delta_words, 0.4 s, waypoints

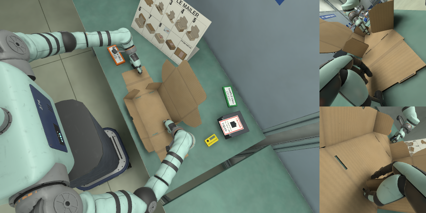R 164 958 216, 7 100 7, -46 -3 89, 12, tips 14 34 103, 16 79 107, 3 38 105. L -13 967 550, 12 98 -15, -62 19 76, 21, tips 13 -16 92, 14 -61 91, 5 -37 62. Base. Camera 971, 12 94 33, 99 -12 0

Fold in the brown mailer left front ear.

R down 14 near 2 tipnear 1 close 12t500505499i502498501m501498499 L right 5 up 20 near 5 tipnear 4 tipright 3 close 15t502496499i500500501m500501500 B500500500
